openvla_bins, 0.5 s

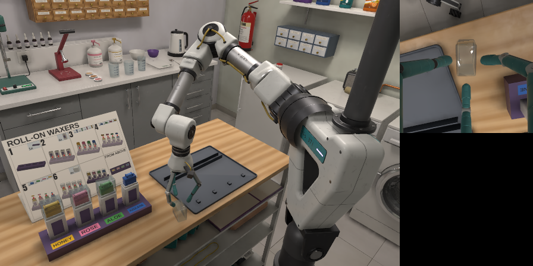R -75 239 1052, -6 87 50, -100 -9 2, 51, tips 0 -32 199, 28 16 199, -28 16 200. Base. Camera 811, 6 -87 -49

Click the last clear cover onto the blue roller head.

127 136 133 128 128 128 75 128 128 128 128 128 128 128 128 128 128 128 128
